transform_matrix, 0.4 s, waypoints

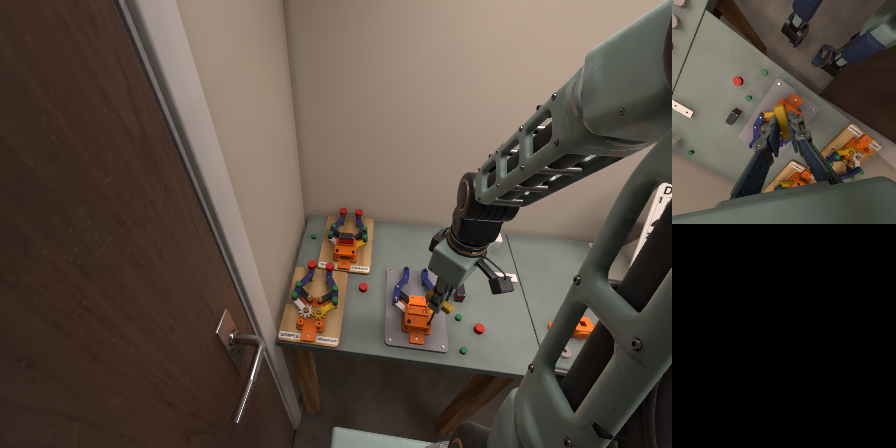R 363 -14 955, 0 0 -100, -78 62 0, 14. Base. Camera -1 146 1536, 68 10 -73, 14 -99 0
matrix: -0.625 -0.781 0.002 0.363 -0.781 0.625 0.003 -0.014 -0.003 0.000 -1.000 0.955; gripper: 0.014
base: 0.000 0.000 0.000

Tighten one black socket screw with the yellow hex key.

matrix: -0.625 -0.781 0.003 0.363 -0.781 0.625 0.003 -0.013 -0.004 -0.001 -1.000 0.951; gripper: 0.000
